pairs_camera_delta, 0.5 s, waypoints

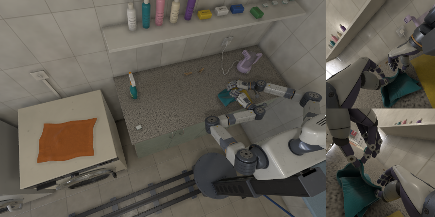R 543 -148 1402, -65 32 69, -75 -46 -48, 19, tips 15 30 125, 21 64 126, 4 64 125, -12 65 121, -28 66 110. L 547 -86 1313, -36 -10 93, 36 90 24, 22, tips 25 -35 126, 21 -51 123, 4 -93 126, -12 -94 122, -28 -95 107. Base. Camera 1196, 10 -42 -90

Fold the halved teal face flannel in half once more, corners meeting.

R: position x=+2 y=+2 z=+3 grip=-17 thumb thumb_x=+0 thumb_y=+9 thumb_z=+0 index index_x=+0 index_y=-11 index_z=+0 middle middle_x=+0 middle_y=-8 middle_z=+0 ring ring_x=+0 ring_y=-7 ring_z=+0 little little_x=+0 little_y=-11 little_z=+0 | L: position x=+0 y=+0 z=+0 grip=-15 thumb thumb_x=+0 thumb_y=-3 thumb_z=-1 index index_x=+0 index_y=+4 index_z=-1 middle middle_x=+0 middle_y=+0 middle_z=+0 ring ring_x=+0 ring_y=+0 ring_z=+0 little little_x=+0 little_y=+0 little_z=+0
